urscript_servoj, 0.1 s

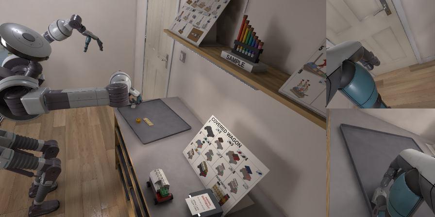R joints 134 24 -104 102 62 -97 120, 787 -24 31, 2 -1 -100, 75 -67 2, 10, tips 24 37 133, 26 80 135, 9 55 93. L joints 134 85 -63 118 83 -94 40, 600 481 329, 0 0 -100, -98 -18 0, 119, tips 21 14 152, 30 -130 154, 6 -130 154. Torso joints 281. Camera 269 -1279 866, 46 71 -53, 87 -47 11
servoj([2.3366, 0.4138, -1.8185, 1.7737, 1.0755, -1.6902, 2.0942]) # right
rq_move(234) # right
set_thumb([0.024, 0.037, 0.133]) # right
set_index([0.026, 0.080, 0.135]) # right
set_middle([0.009, 0.055, 0.093]) # right
servoj([2.3472, 1.4863, -1.0910, 2.0566, 1.4401, -1.6364, 0.6988]) # left
rq_move(0) # left
set_thumb([0.021, 0.014, 0.152]) # left
set_index([0.030, -0.130, 0.154]) # left
set_middle([0.006, -0.130, 0.154]) # left
set_torso([0.281])

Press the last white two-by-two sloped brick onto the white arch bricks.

servoj([2.3349, 0.4124, -1.8189, 1.7741, 1.0743, -1.6904, 2.0965]) # right
rq_move(233) # right
set_index([0.026, 0.079, 0.135]) # right
